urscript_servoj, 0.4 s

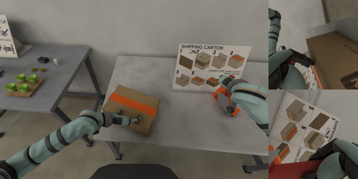R joints 9 58 -2 123 33 -80 9, 488 -448 225, 39 -76 -53, 89 46 0, 17, tips 12 19 105, 18 47 105, 4 51 106. L joints 19 39 -42 124 62 -43 -66, 385 22 114, 74 -36 -56, 39 92 -6, 81, tips 11 7 102, 17 -83 106, 3 -90 105. Torso joints 276. Base. Head 0 45. Camera 118 -1 620, 64 0 -77, 0 -100 0
servoj([0.1575, 1.0048, -0.0395, 2.1444, 0.5772, -1.4020, 0.1651]) # right
rq_move(202) # right
set_thumb([0.012, 0.019, 0.105]) # right
set_index([0.018, 0.047, 0.105]) # right
set_middle([0.004, 0.051, 0.106]) # right
servoj([0.3381, 0.6812, -0.7402, 2.1587, 1.0735, -0.7543, -1.1474]) # left
rq_move(0) # left
set_thumb([0.011, 0.007, 0.102]) # left
set_index([0.017, -0.083, 0.106]) # left
set_middle([0.003, -0.090, 0.105]) # left
set_torso([0.276])
set_base([0.000, 0.000, 0.0000])
set_head([-0.0012, 0.7809])

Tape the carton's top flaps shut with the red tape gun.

servoj([0.0850, 0.8188, -0.2153, 2.2360, 0.2524, -1.4585, 0.2441]) # right
rq_move(248) # right
set_thumb([0.017, 0.054, 0.090]) # right
set_index([0.016, 0.024, 0.093]) # right
set_middle([0.004, 0.040, 0.101]) # right
servoj([0.3398, 0.6751, -0.7465, 2.1433, 1.0623, -0.7654, -1.1476]) # left
rq_move(47) # left
set_thumb([0.017, 0.007, 0.102]) # left
set_index([0.024, -0.076, 0.107]) # left
set_middle([0.003, -0.089, 0.106]) # left
